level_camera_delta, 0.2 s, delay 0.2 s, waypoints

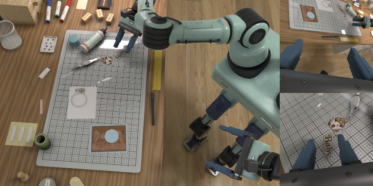R -49 980 706, -41 61 -68, -86 0 52, 46. L 235 760 222, -66 56 50, 36 -35 87, 94. Camera 1771, 2 89 45, 100 -3 0

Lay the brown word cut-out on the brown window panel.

R498506498500500500494 L500500500
